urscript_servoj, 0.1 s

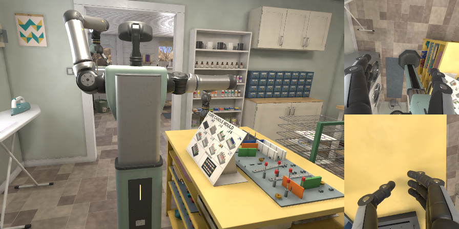R joints 110 86 -124 98 -75 -2 113, 409 -562 911, 0 0 -100, 98 -19 0, 27, tips 0 -23 145, 23 21 147, 0 21 147, -23 21 147. L joints 161 16 -146 84 -84 67 -144, 511 228 1365, 0 0 -100, 0 -100 0, 126, tips 0 76 145, 23 -74 147, 0 -74 147, -23 -74 147. Torso joints 784. Base. Camera -1048 56 1432, 94 -23 -26, -23 -97 3
servoj([1.9163, 1.4946, -2.1676, 1.7171, -1.3080, -0.0263, 1.9708]) # right
rq_move(200) # right
set_thumb([0.000, -0.023, 0.145]) # right
set_index([0.023, 0.021, 0.147]) # right
set_middle([0.000, 0.021, 0.147]) # right
set_ring([-0.023, 0.021, 0.147]) # right
servoj([2.8140, 0.2788, -2.5519, 1.4715, -1.4607, 1.1632, -2.5122]) # left
rq_move(0) # left
set_thumb([0.000, 0.076, 0.145]) # left
set_index([0.023, -0.074, 0.147]) # left
set_middle([0.000, -0.074, 0.147]) # left
set_ring([-0.023, -0.074, 0.147]) # left
set_torso([0.784])
set_base([0.000, 0.000, 0.0000])

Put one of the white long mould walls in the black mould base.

servoj([1.9276, 1.6369, -2.1200, 1.6877, -1.3768, -0.0663, 1.9754]) # right
rq_move(199) # right
set_index([0.023, 0.022, 0.147]) # right
set_middle([0.000, 0.022, 0.147]) # right
set_ring([-0.023, 0.022, 0.147]) # right
servoj([2.8133, 0.2788, -2.5527, 1.4708, -1.4604, 1.1629, -2.5127]) # left
set_base([0.000, 0.000, -0.0001])
